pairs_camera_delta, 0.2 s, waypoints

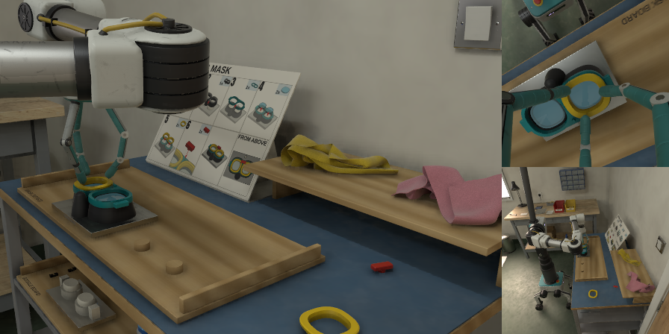R -307 12 994, -1 96 28, 33 -26 91, 45, tips 0 -30 199, 24 14 198, -25 14 198. Base. Camera 380, 1 -96 -28

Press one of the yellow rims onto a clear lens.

position x=+0 y=+1 z=-1 grip=-3 thumb thumb_x=+0 thumb_y=+1 thumb_z=+0 index index_x=+0 index_y=+0 index_z=+0 middle middle_x=+0 middle_y=+0 middle_z=+0 | base forward=+0 left=+0 turn_left=+0.0
